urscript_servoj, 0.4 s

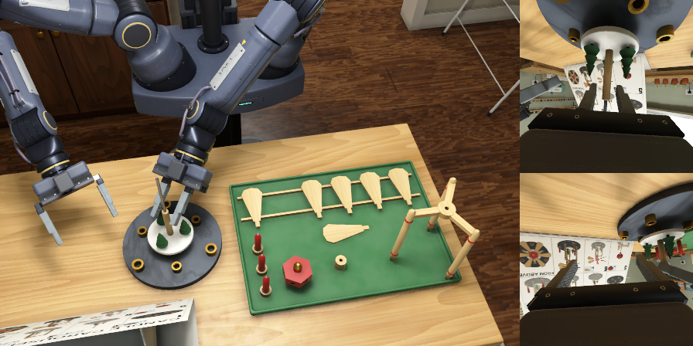R joints 76 45 65 109 -50 10 -23, 550 -328 115, 75 34 -57, -42 91 0, 110. L joints -26 56 13 98 -147 28 128, 561 -165 127, 71 -49 -50, 57 82 0, 35. Torso joints 530. Base. Camera 1182 -77 1082, -59 10 -80, 17 99 1
servoj([1.3280, 0.7905, 1.1259, 1.8970, -0.8722, 0.1699, -0.3968]) # right
rq_move(0) # right
servoj([-0.4535, 0.9689, 0.2194, 1.7158, -2.5717, 0.4943, 2.2279]) # left
rq_move(173) # left
set_torso([0.530])
set_base([0.000, 0.000, 0.0000])

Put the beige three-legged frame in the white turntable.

servoj([-0.4640, 0.7804, 0.2213, 1.9001, -2.4903, 0.4845, 2.1972]) # left
rq_move(164) # left
set_base([0.000, 0.000, -0.0001])
